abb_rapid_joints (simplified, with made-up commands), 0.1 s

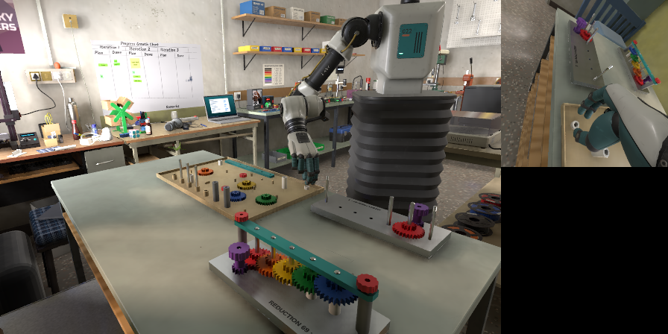R joints -9 38 114 43 -62 -8, 404 -338 858, 0 0 -100, 93 37 0, 24, tips 15 27 124, 23 66 126, 6 67 125, -10 40 66, -21 39 59. Torso joints 405. Base. Camera 1259 -332 1160, -93 -19 -30, -20 98 -3
MoveAbsJ [-9.1,38.4,113.6,43.3,-62.3,-8.3], v10, fine, tool0;
g_MoveTo 24.3;
Set_thumb [15.0,27.1,124.0];
Set_index [23.5,66.3,125.6];
Set_middle [6.3,66.5,125.1];
Set_ring [-9.5,40.4,65.8];
Set_little [-21.2,39.1,59.4];
Set_torso [404.7];
Set_base [0.0,0.0,0.0];

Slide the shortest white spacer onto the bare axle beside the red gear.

MoveAbsJ [-9.0,37.8,113.3,43.0,-62.4,-8.6], v30, fine, tool0;
g_MoveTo 24.1;
Set_thumb [15.1,27.1,124.0];
Set_index [23.5,66.5,125.6];
Set_middle [6.3,66.7,125.2];
Set_ring [-9.5,40.4,65.9];
Set_little [-21.1,39.2,59.2];
